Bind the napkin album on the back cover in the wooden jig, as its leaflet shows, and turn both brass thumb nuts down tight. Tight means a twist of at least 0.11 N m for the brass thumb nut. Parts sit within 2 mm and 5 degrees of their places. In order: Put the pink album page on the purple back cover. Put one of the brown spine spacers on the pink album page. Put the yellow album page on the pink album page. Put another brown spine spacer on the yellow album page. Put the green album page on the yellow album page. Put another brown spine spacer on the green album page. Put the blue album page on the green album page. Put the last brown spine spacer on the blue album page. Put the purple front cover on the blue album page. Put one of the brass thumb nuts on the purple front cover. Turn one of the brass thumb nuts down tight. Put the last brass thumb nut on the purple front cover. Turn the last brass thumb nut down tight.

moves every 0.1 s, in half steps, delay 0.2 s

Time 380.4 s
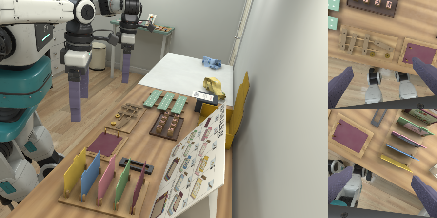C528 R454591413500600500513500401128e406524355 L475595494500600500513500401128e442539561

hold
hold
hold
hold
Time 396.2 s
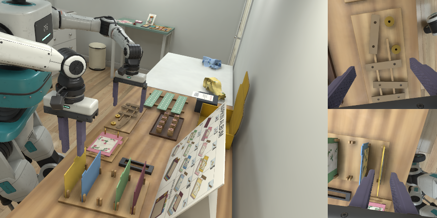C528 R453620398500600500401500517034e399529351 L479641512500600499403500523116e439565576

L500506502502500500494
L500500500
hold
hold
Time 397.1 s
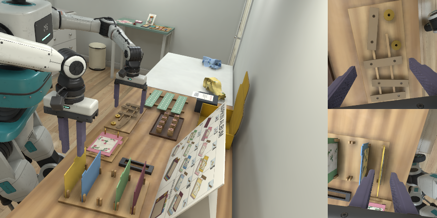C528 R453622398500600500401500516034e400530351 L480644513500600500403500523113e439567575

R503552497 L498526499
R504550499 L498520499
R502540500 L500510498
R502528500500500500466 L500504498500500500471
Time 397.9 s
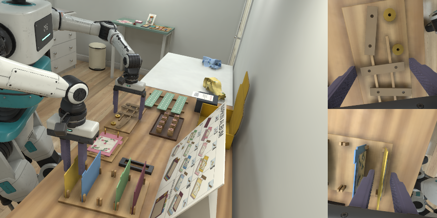C528 R454637397500600500401500516032e406537350 L479651512500600500403500523108e439570574

hold
hold
hold
L500500500500500500504
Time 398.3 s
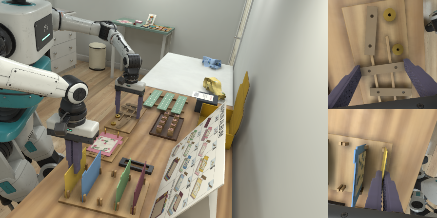C528 R453637398500600500401500516004e406537350 L479651512500600500403500523091e439570574

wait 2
R500492500 L500482500e502482501
R500482500 L499462494
R500468500 L494442475498500500500
R500454500 L487434450
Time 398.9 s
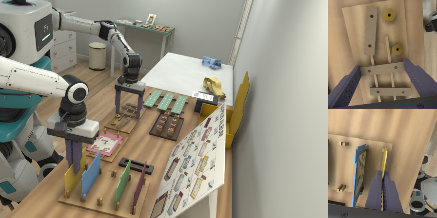C528 R453636398500600501401500516004e405536350 L479648512500600500403500523092e440567575

R500442498 L481454416499500502500
R501432498e475464506 L477482390497500503500
R501426498 L472498379494500501500
R500424500 L470502380494500500500
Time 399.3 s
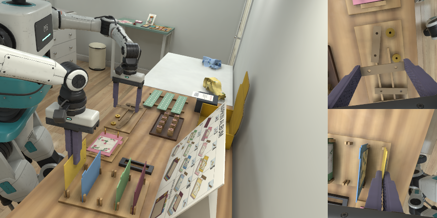C528 R453624397500600500401500516004e400530351 L476637498499600499403500523092e444564563

R500426500 L474504385494500500500
R502428500 L479506400e507504422
R502438500 L487516437e502506450
R500450500 L494524475e500510482
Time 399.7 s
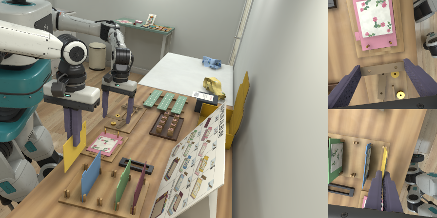C528 R454608397500600500401500516004e395524352 L470638472498600495403500523092e448566544

R500466500 L499524494
R500478500 L500516500498500500500
L500510500
R500498500 L500508502
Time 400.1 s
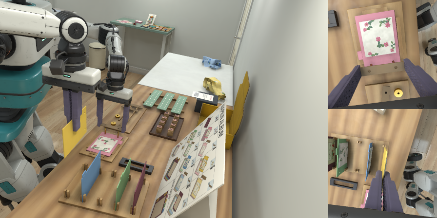C528 R454598397500600500401500516004e393522353 L468642466499600494403500523092e447568541

L500506500
L500504500
L500504500
L500506500
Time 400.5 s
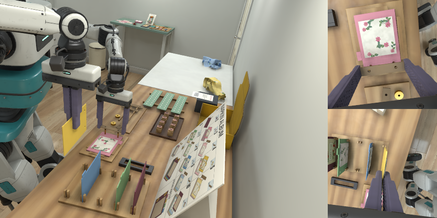C528 R454597397500600500401500516004e393522354 L468644466498600494403500523092e447569541

L502506501
L500506502
L500506500
hold
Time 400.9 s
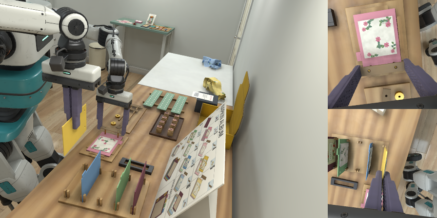C528 R454597397500600500401500516004e393522354 L469645466498600494403500523092e447570541

L500500500
hold
hold
L500500502501500506500
L500502502503500512500
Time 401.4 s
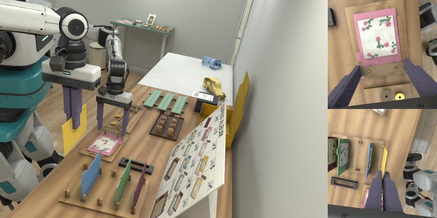C528 R454597397500600500401500516004e393522354 L469645466498600494403500523092e447570541

L502508500502500510500
L502516500502500501500
L500520500504500493500
L500522498505500488500
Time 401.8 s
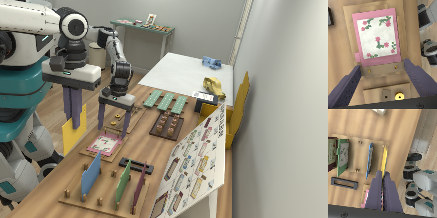C528 R454597397500600500401500516004e393522354 L469647466492600496403494523092e447571539

L500516498506500490500
L500508500504500493520
hold
L500506500
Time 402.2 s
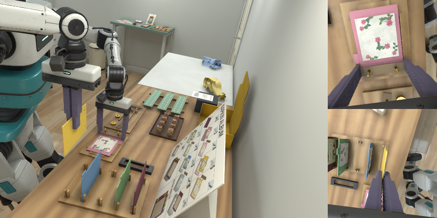C528 R454597397500600500401500516004e393522354 L469650466501600500403501523092e447571537

hold
hold
hold
hold
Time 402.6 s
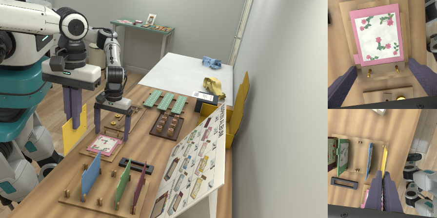C528 R454597397500600500401500516004e393522354 L469651466500600500403500523111e447572537

hold
R501502506501502504500 L500484500
R501504512504504509500 L500464500
R505508519508510517500 L500434498500500498500
R507510527513516526500 L500410492497504495504e506444507
R512514538517522535500 L497400480492514485500
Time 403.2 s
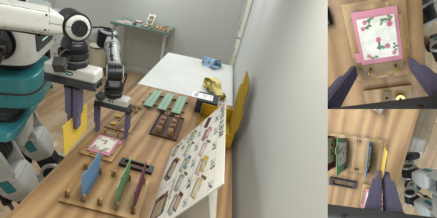C528 R454598399495600503402494518004e398520355 L469645466500600500403500523112e447568538

R515518546521526542500 L494396468488522476500
R517518553525530550500 L491394457484528467500
R520514557528532553500 L491394447480534462500
R522512554525532550500 L490392443480536460500
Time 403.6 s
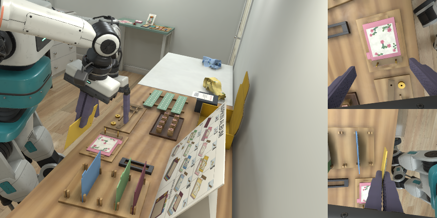C528 R457601408467593519413463532004e418519363 L468622461515599492408517534116e448554541

R521510550524530546500 L490396443480534460500
R516508541520524538500 L499428445481528466500
R514508532514518530500 L509466446485522475500
R510504522509514518500 L515498459493514487500e501502487
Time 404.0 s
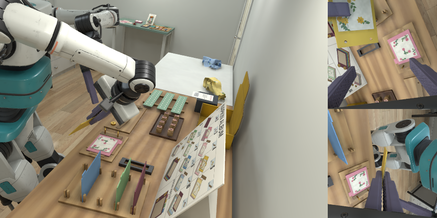C528 R462603420443569545443428539004e435528371 L465599448539587470430549551116e447546543

R505502513507508511500 L515518476
R503500505 L508516490498500499500
hold
L500500502
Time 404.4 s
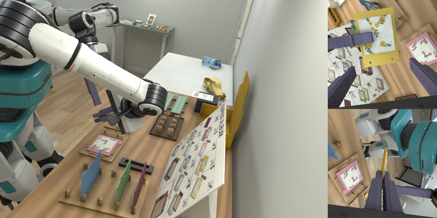C528 R463604424439558554456418538004e440531372 L468600440543582462439557554116e447547541

hold
hold
hold
L505508497
L510516491
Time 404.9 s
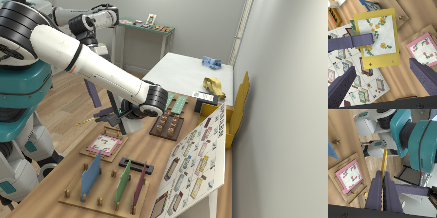C528 R464604424439558554456419538004e439531373 L468600440544581462439558553116e447547541

L514524488
L516528488
L516526488
L514520490500500500469
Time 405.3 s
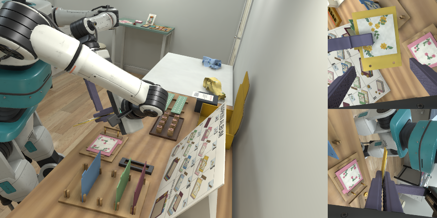C528 R464604424439558554456419538004e439531372 L471604438544581462439558553116e447550539

L505510495
hold
hold
hold
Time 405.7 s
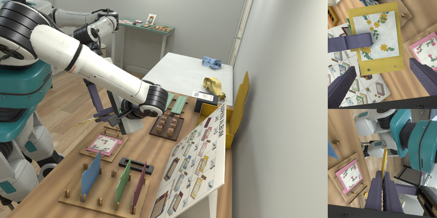C528 R464604424439558554456419538004e439531372 L473607437543582462438558554116e448552538

hold
R500500500 L500500500
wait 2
R500500500500502500530 L500500500500500500504
hold
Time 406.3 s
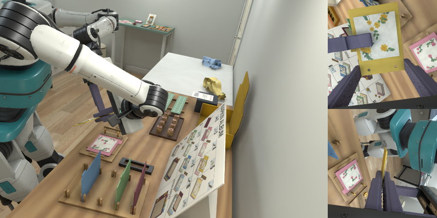C528 R464604424439558554456419538004e439531372 L473607437544581462439558553091e448552538

hold
hold
hold
hold
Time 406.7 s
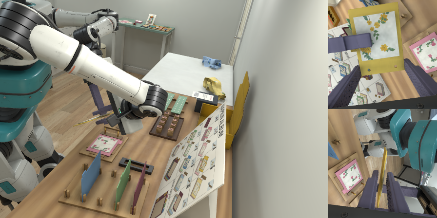C528 R464604424439558554456419538034e439531372 L473607437544581462439558553092e448552538

R501498498 L495504505
R505494495 L489512513500500502500
R512488489 L487522524504494507500
R520482483 L487532538508486517500
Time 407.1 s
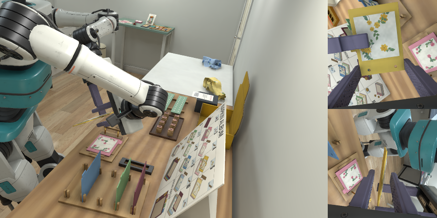C528 R464603423439558554456419538034e439531372 L472608438543582462438558553092e448552539

R527478475498498499500 L490540552511480526500
R535476469497496495500 L495544561513474534500
R535482467495492489500 L496546565516470539500
R529496468492488483500 L496544567516468541500
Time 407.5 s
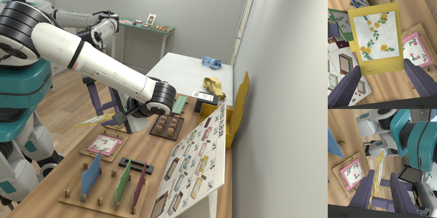C528 R470599418440560553454420538034e441531374 L470617449532591474422541547092e448555542

R524508471488486478500 L497546563516470539500
R520516472487484474500 L497550554514474534500e500522500
R521520468486482468500 L498558542511480526500e500526498
R522522464483480465500 L500564527506486517500e500528498
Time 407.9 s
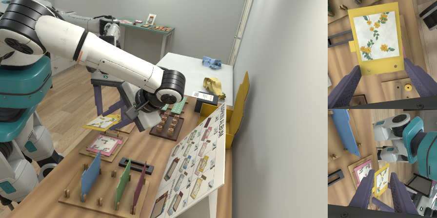C528 R476600411446573542438432539034e441528376 L469627462507599490405510530092e448560543

R525522461483478463500 L500560516504492509500e499528496
R527522460482478461500 L500544508503496503500
R528522462482478461500 L500528502
R526522465483480463500 L498518500
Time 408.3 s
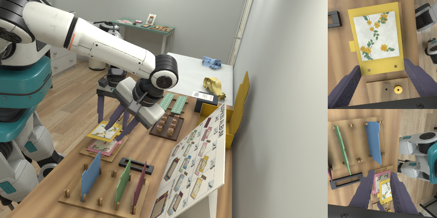C528 R481605403464590524416457534034e435523373 L469640467498600494403500523092e448566542

R527520469484482467500 L500510498
R524520471485482471500 L500508498
R521522476487484474500 L500506498
R518526479490488478500 L500504500
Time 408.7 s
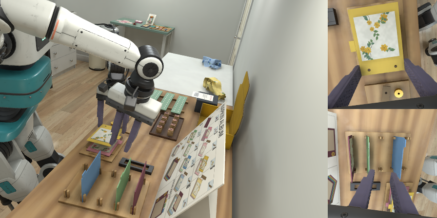C528 R487610395486599508404485524034e428519370 L469643467499600494403500523092e447568542

R514532482492492483500 L500504500
R509536487495494489500 L502504500
R505532495496496493500 L502506500
R501524498 L500508498
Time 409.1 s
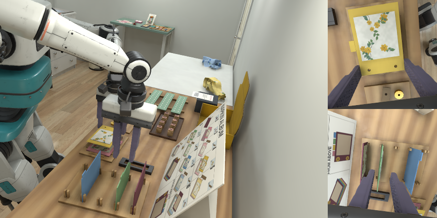C528 R490617392499600501401499517034e426520367 L469644466499600494403500523092e447569542

R500514500500500500500 L500508500
L500504500
hold
hold
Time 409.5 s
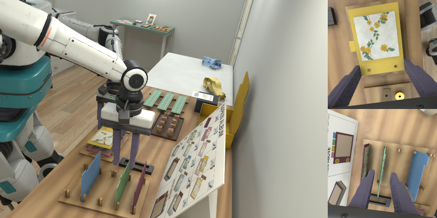C528 R490620391500600500401500516034e427521367 L469645466499600494403500523092e447569542

hold
L500500500502500508500
L500502502503500514500
L500508500
L500514500
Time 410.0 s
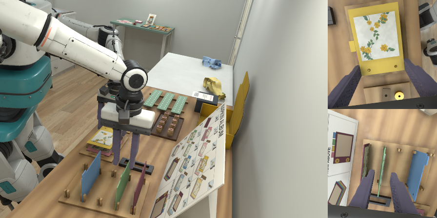C528 R490620391500600500401500516034e427521367 L469645467493600496403494523092e447570540

L500518500502500493500
L500518500505500488500
L498514500506500490500
L500510500505500495520
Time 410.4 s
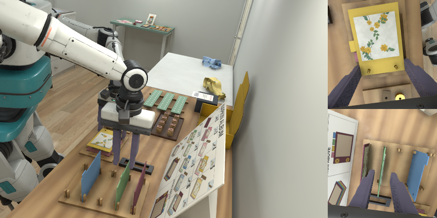C528 R490620391500600500401500516034e427521367 L469649467497600498403498523092e447571539

L500506500
hold
L500508500500500498500
hold
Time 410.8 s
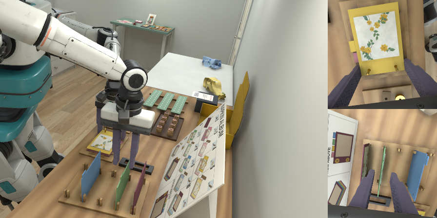C528 R490620391500600500401500516034e427521367 L469650467499600500403499523108e447571537

hold
hold
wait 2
L500488500
L500472502
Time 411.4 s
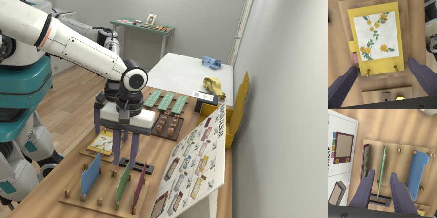C528 R490620391500600500401500516034e427521367 L469651467500600500403500523112e447571538

L500450508
L501438520500502500505
L509456553500504500500e502468551
L518484588500508502500
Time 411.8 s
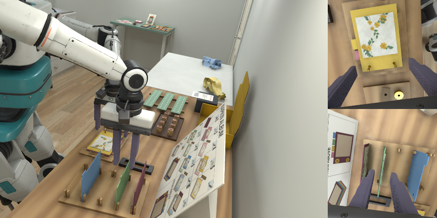C528 R490620391500600500401500516034e427521367 L469642468501600500403501523112e448567541

L524496605500508502500
L525496607500508502497
L523498608500508500500
L521502610500508500500e472490585
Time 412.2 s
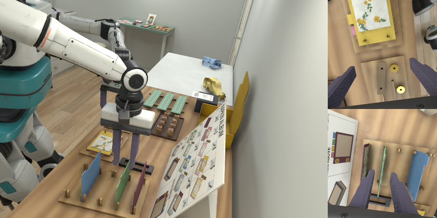C528 R490620391500600500401500516034e426521367 L473638487500600500404500528117e445564560

L519504609502508501500
L518504605502508501500
L518506597502508500500
L514508583500508500500
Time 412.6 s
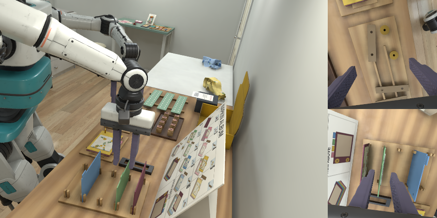C528 R490620391500600500401500516034e426521367 L478639511500600500406500534114e438563578

L509516551
L505522521
L501516506502500500500
L500506500
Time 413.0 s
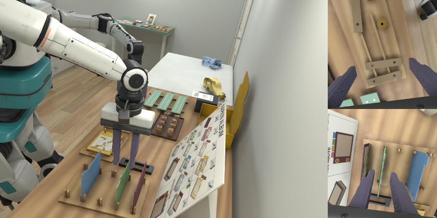C528 R490620391500600500401500516034e426521367 L480641526500600499408500539114e434565585

hold
hold
R500510500 L500506500
R500522500 L500516502
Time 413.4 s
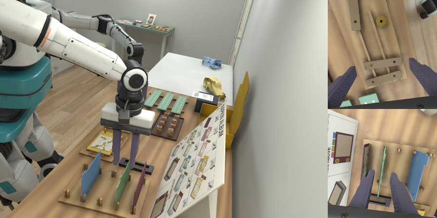C528 R490620391500600500401500516034e426521367 L480643527500600500408500539114e434565585

R498538499 L500526502
R498548500 L500530500500498500500
R498552500 L500526498
R500550502500498500500 L500518500
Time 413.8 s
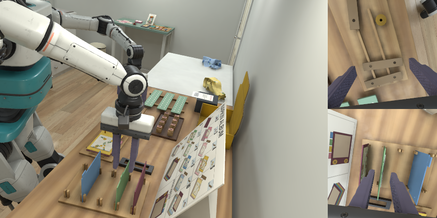C528 R490626391500600500401500516034e429524368 L480647527500600500408500538114e434568585

R502538501 L500512500
R502526501500500498466 L500506500500500500471
R500512502
L498498500
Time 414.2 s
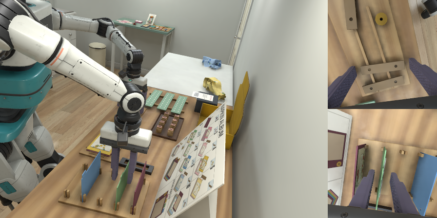C528 R490636392500600500401500516034e433527369 L480651527500600500407500538114e434569584

hold
hold
hold
hold
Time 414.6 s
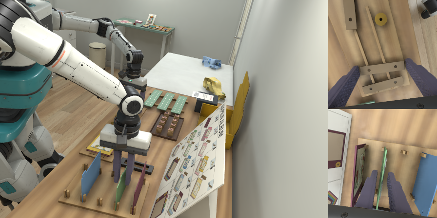C528 R490637392501600500401501516005e433527369 L480651527500600500407500538091e434569584

hold
hold
R500492500 L500486500e502484500
R500484500 L501470496e500478502
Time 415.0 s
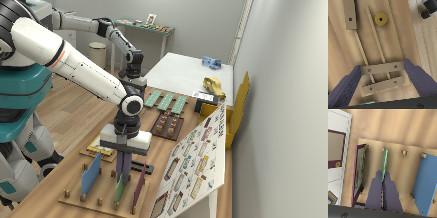C528 R490637392501600500401501516004e433527369 L480651527500600500407500538091e434569584

R500470500 L499450486
R498456500 L494438468500498500500
R500440500 L488452435498494500500
R500432500 L483474405497494503500
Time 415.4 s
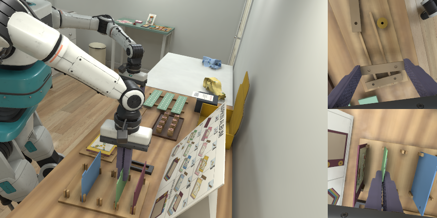C528 R490630392501600500401501516004e430524368 L480640523500600500407501537091e435564583

R502426500 L480490394497494503500e537496431
R502422500 L480496396496492501500
R500422500 L480498396496492499500
R498428500500500502500 L480500394496492501500
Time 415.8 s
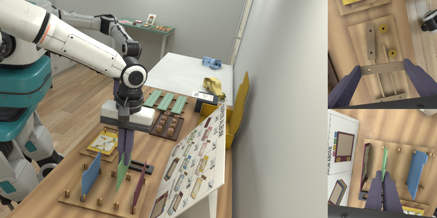C528 R490614392501600500401501516004e425518367 L475637501499600498405500532091e442563570

R500438500 L480500394496492501500
R500450500 L480502396496492499500e517502420
R500464502 L483506407496494499500
R500478502 L488510425498494500500
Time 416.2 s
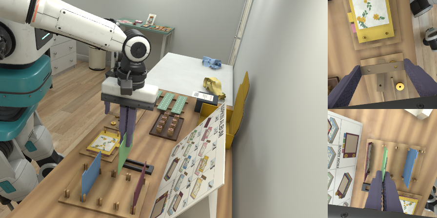C528 R490600392500600500401500516004e421515368 L471637478499600495403500526091e447564552

R500490500 L493518454498496500500
L498524482
L499520496
L500514500
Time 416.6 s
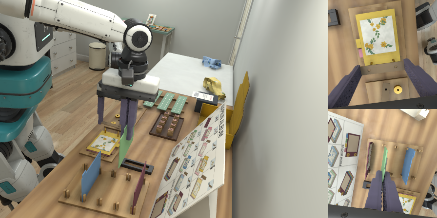C528 R490597392500600500401500516004e421514369 L469641467499600494403500523091e448567542

L500510500
L500508500
hold
L500504500
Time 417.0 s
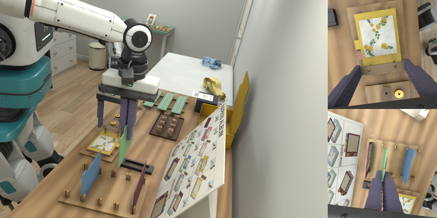C528 R490597392500600500401500516004e421514369 L469643466499600494403500523091e447568542

L500504500
L498506500
L498506500
L500508500
